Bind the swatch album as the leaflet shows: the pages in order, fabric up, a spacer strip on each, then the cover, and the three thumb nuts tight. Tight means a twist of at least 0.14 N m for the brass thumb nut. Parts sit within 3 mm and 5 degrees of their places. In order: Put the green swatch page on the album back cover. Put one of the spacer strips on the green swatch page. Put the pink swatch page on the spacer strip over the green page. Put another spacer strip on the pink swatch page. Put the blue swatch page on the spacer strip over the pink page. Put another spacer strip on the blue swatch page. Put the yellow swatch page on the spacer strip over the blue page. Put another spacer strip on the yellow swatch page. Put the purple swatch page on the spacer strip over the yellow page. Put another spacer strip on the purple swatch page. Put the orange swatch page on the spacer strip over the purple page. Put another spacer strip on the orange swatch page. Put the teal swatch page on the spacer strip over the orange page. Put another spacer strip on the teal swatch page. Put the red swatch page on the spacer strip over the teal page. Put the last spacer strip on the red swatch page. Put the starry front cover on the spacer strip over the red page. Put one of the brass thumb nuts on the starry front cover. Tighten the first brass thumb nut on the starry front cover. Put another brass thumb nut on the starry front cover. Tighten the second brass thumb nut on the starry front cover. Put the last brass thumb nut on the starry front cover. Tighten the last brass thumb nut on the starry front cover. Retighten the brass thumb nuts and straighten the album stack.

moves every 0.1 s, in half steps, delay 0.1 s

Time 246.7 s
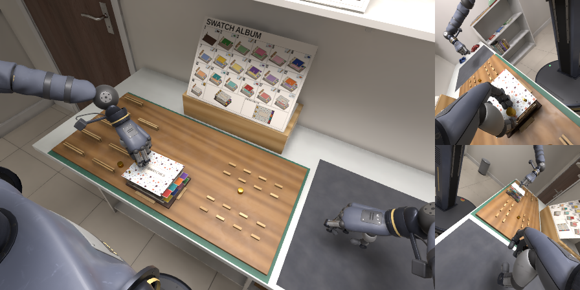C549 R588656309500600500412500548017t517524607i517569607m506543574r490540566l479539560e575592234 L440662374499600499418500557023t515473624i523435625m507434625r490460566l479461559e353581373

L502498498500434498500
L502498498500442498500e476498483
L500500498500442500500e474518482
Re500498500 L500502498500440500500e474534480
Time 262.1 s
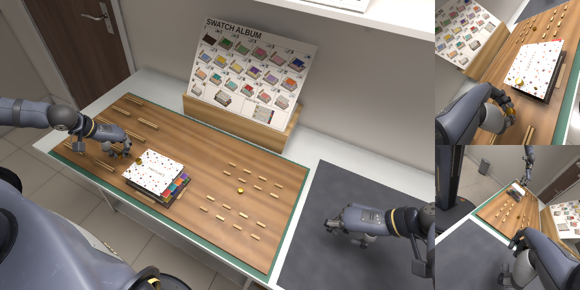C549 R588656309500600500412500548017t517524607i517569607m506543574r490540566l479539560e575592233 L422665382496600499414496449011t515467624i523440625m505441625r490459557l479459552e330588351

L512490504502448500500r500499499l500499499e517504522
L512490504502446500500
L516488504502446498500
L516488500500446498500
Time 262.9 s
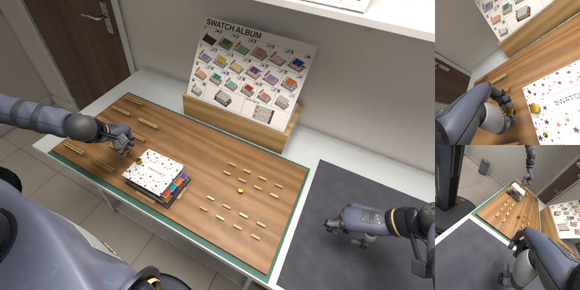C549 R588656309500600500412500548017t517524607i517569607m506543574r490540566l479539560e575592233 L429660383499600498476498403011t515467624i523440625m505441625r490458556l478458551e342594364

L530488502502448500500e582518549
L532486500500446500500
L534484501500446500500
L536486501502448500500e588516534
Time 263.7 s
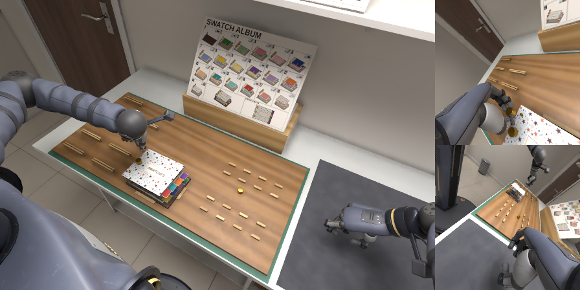C549 R588656309500600500412500548017t517524607i517569607m506543574r490540566l479539560e575592233 L443655384500600499549499413011t515467624i523440625m505441625r490458556l478458551e377599381

L508498499500484500500e523484507
L504504501500492500500e514490504
L502508500e508490503
L500508500e502490502
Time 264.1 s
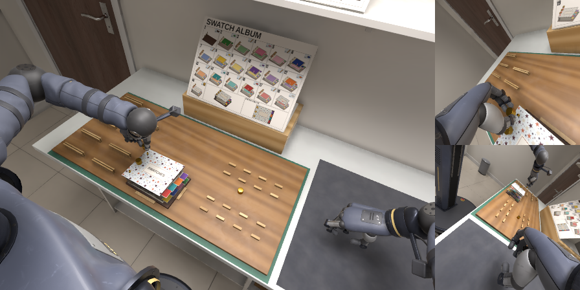C549 R588656309500600500412500548017t517524607i517569607m506543574r490540566l479539560e575592233 L445655384500600500558500419011t515467624i523440625m505441625r490458556l478458551e384595383

L500504500e502488502
L500504500e502488502
Le502488502
Lt500485495r500499499
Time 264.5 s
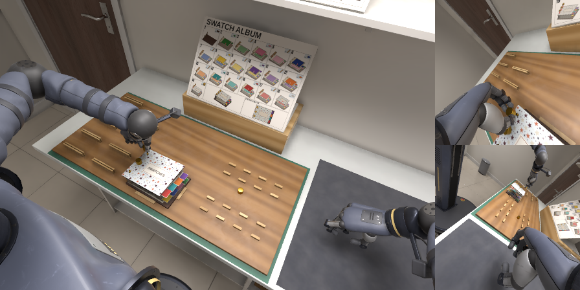C549 R588656309500600500412500548017t517524607i517569607m506543574r490540566l479539560e575592233 L445656384500600500558500419011t515467624i523440625m505441625r490458556l478458551e384593383

L500500500
hold
hold
L500506498502500500500e506498501
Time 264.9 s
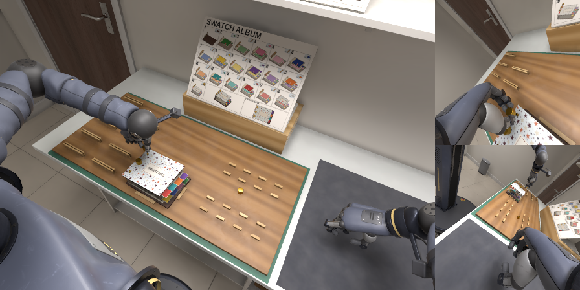C549 R588656309500600500412500548017t517524607i517569607m506543574r490540566l479539560e575592233 L445656384500600500558500419011t515467624i523440625m505441625r490457555l478458551e385592383

L500512498504500503500e516492502
L502514498506500503500e518494502
L502514500506500503500e518492502
L500512500
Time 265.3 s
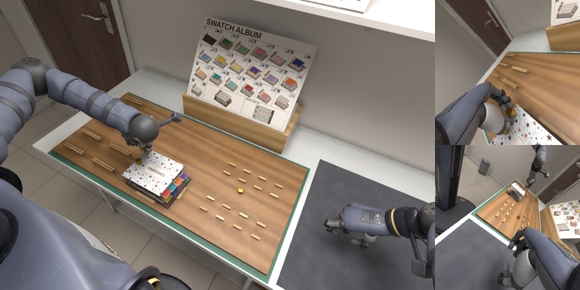C549 R588656309500600500412500548017t517524607i517569607m506543574r490540566l479539560e575592233 L445659384498600503558504419011t515467624i523440625m505441625r490457555l478458551e388591384

L500508500
L500506500
L500506500
L500506500
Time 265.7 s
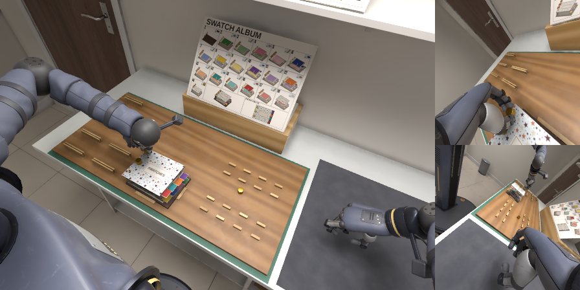C549 R588656309500600500412500548017t517524607i517569607m506543574r490540566l479539560e575592233 L445660384498600504558504419011t515467624i523440625m505441625r490457555l478458551e389591384

L500504500
L500504500
hold
Lm500508496
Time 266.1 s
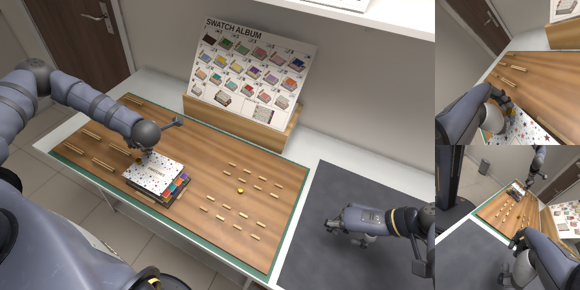C549 R588656309500600500412500548017t517524607i517569607m506543574r490540566l479539560e575592233 L445662384498600503558504419011t515467624i523440625m505441625r490457555l478458551e389592384

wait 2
L500500500498518500500
L500500500498540498500
L498500500498562498500
L498500500498578500500e435470491
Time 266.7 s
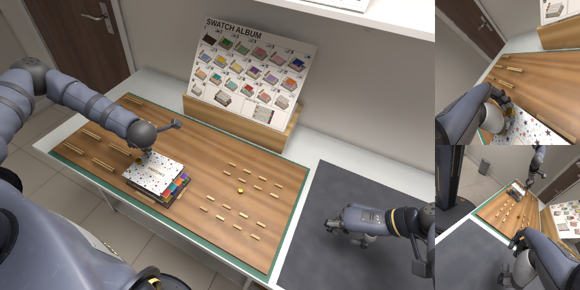C549 R588656309500600500412500548017t517524607i517569607m506543574r490540566l479539560e575592233 L445662384499600503546503411011t515467624i523440625m506441625r490457555l478458551e385591384

L500500502498594500500
L500500502496606499500e395466472
L498500500496612501500
L500500500498610500500e407474457
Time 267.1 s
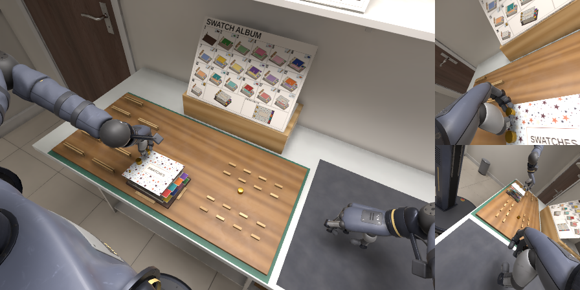C549 R588656309500600500412500548017t517524607i517569607m506543574r490540566l479539560e575592233 L445662384500600501480501402011t514467624i523441625m505441624r490457555l478458551e368584380

L500500500500602500500
L500502498498592500500
L500502500498578498500e487462488
L500500500498556498500
